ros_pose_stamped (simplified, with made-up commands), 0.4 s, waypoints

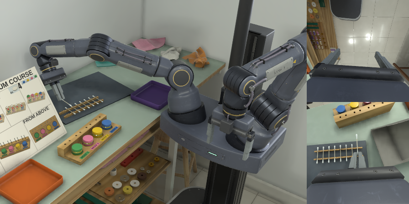R 348 -612 85, 7 58 -81, 99 -11 1, 4. L 396 203 264, 0 0 -100, 0 100 0, 110. Base. Camera 1292 570 977, -69 -50 -52, -61 79 5
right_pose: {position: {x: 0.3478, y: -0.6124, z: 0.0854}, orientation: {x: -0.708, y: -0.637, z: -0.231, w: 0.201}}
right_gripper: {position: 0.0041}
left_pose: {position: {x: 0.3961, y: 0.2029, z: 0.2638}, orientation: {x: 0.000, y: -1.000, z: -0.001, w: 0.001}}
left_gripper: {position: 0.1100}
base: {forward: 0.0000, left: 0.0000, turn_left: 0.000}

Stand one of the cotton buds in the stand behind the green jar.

right_pose: {position: {x: 0.3379, y: -0.5209, z: 0.1110}, orientation: {x: -0.712, y: -0.698, z: -0.076, w: 0.038}}
right_gripper: {position: 0.0003}
left_pose: {position: {x: 0.3962, y: 0.2035, z: 0.2637}, orientation: {x: 0.000, y: -1.000, z: 0.000, w: 0.001}}
